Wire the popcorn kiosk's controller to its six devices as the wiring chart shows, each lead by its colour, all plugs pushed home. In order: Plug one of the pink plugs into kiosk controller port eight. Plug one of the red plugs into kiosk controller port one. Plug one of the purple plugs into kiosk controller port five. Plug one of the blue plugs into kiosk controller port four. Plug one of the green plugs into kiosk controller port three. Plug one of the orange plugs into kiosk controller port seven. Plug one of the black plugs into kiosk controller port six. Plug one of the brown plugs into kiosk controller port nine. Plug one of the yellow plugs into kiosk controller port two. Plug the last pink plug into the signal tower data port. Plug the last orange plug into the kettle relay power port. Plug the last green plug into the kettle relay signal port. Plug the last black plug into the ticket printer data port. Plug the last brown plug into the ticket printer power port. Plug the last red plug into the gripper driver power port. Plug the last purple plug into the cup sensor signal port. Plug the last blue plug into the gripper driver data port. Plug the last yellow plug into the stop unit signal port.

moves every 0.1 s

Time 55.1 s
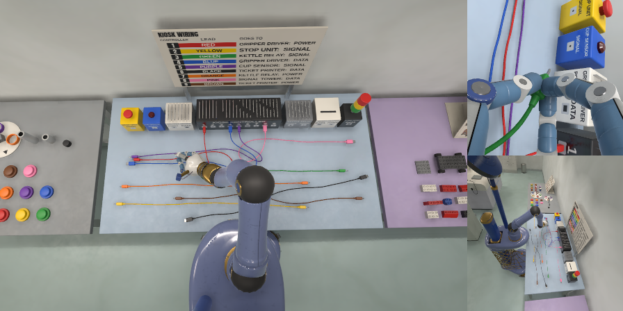C575 R438779327430554547526458587003t500488644i504502641m490509645e507671279

R539503521502528502500
R538507520502528502500
R538510520502528502500e487509508
R537514520502528502500
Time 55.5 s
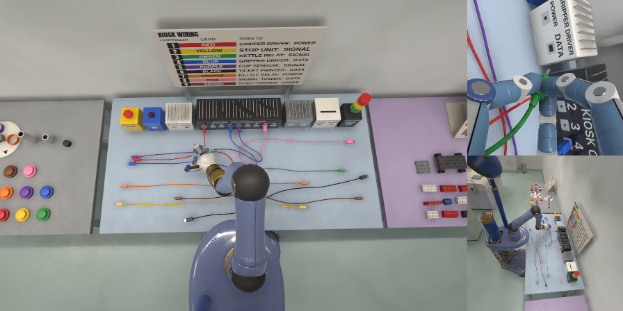C575 R456783337453550572559457568003t500488644i504502641m490509645e504672280

R536517520503528502500m519482484
R536521520503528501500
R536523520503527501500
R533525522503526501500
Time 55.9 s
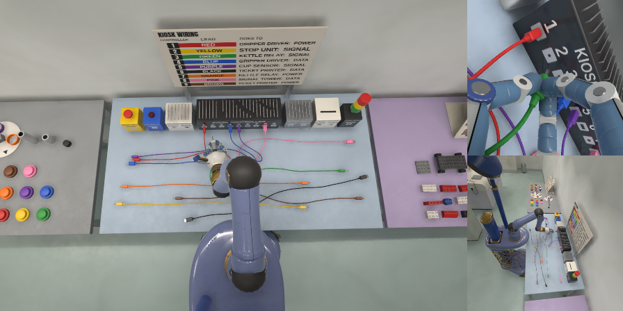C575 R473791346484547587582457538003t500488644i503501641m490509645e500681288

R528526524502522501500t499517490i492495494m518481484
R516521525501514501500
R505515524501505500500
R500508515
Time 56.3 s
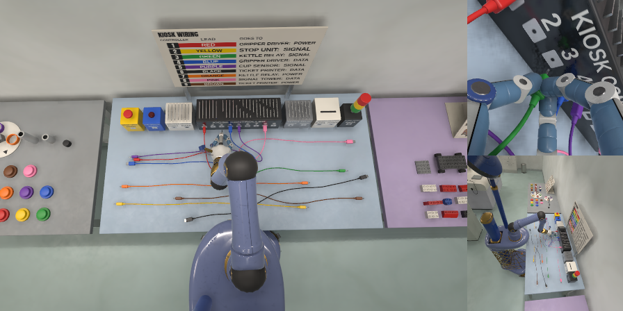C575 R479799356498545589587457523003t500488644i503501641m490509645e499692294

hold
Rt499514491i495497497m515481486
Rt499512494i500499500m511483490
Rt499512494
